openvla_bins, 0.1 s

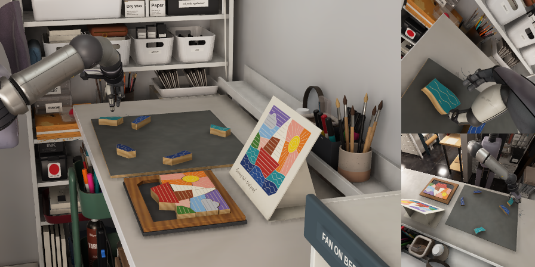R -283 -90 2148, 0 95 32, 6 -32 95, 46, tips 13 10 104, 20 68 105, 5 69 105, -8 34 55. Base. Camera 675, 0 -95 -32

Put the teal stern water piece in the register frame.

128 131 129 128 128 128 145 128 128 128 128 128 128 128 128 128 128 128 128 128 128 128
